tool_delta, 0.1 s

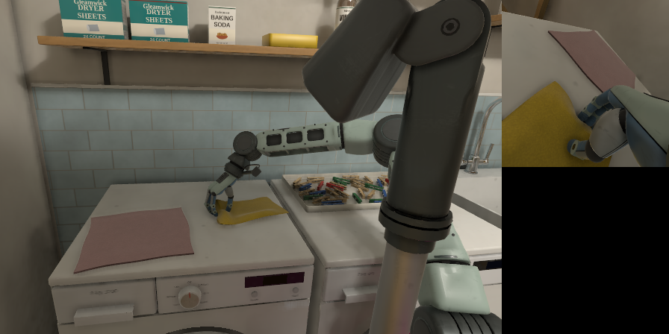R -78 431 871, 4 100 -2, -87 3 -49, 29, tips 13 18 104, 18 59 106, 3 61 105, -10 55 103, -23 55 92. Camera 1294, 1 31 95, 100 -3 0

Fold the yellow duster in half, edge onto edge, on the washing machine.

R500495504501500500492t499503500i500495499m500495500r500494499l500495500
